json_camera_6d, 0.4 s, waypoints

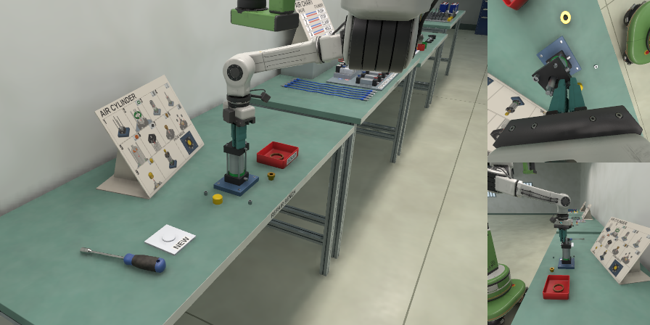R -15 -58 1279, -1 89 45, 62 36 -70, 9. Base. Camera 684, 1 -89 -45
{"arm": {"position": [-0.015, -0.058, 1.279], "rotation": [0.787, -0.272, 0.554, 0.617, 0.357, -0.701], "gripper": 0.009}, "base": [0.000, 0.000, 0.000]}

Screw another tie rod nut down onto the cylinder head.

{"arm": {"position": [-0.014, -0.057, 1.280], "rotation": [0.989, -0.065, 0.136, 0.151, 0.451, -0.880], "gripper": 0.024}, "base": [0.000, 0.000, 0.000]}
